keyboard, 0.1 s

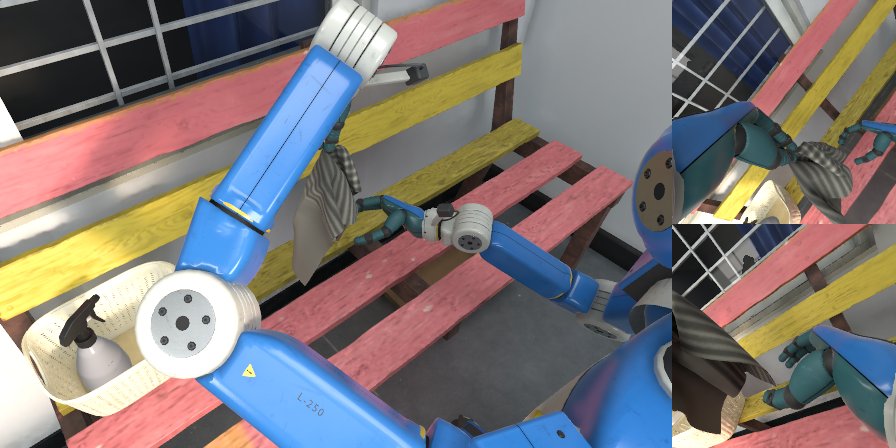R 48 659 644, -91 26 -33, -35 0 94, 49, tips 15 15 125, 21 79 125, 4 79 125. L -4 413 585, 0 100 0, 39 0 -92, 0, tips 14 -39 125, 22 -50 126, 4 -49 124. Base. Camera 866, 1 71 70, 100 -2 0

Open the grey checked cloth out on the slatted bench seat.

R> a8 r1 s2 x1
